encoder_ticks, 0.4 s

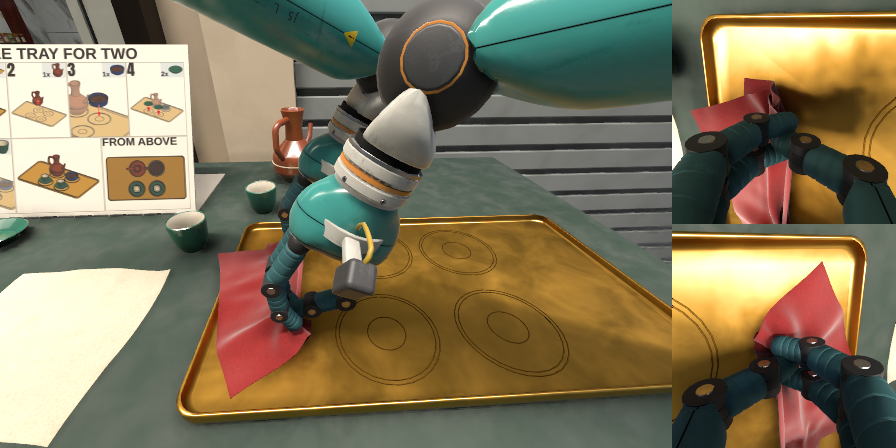R joints 83 28 -83 94 89 -54 -27, 369 106 36, -13 42 -90, -26 86 44, 0, tips 0 2 140, 12 -1 143, -12 0 143. L joints 92 28 -96 69 -90 91 -13, 490 144 35, -13 41 -90, 27 -86 -43, 0, tips 0 -1 141, 12 1 142, -12 -1 143. Torso joints 480. Base. Head 14 32. Camera 195 22 257, 82 20 -53, 24 -97 0
2991,2362,1102,3119,3055,1428,1736,0,0,2,140,12,-1,143,-12,0,143,3098,2369,955,2830,1023,3087,1897,0,0,-1,141,12,1,142,-12,-1,143,480,0,0,2048,2207,2413

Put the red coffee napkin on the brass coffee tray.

2975,2378,1102,3108,3062,1431,1701,0,0,20,128,12,-15,134,-12,-16,134,3092,2324,955,2762,1021,3086,1874,0,0,-20,128,12,16,134,-12,16,134,480,0,0,2048,2207,2413
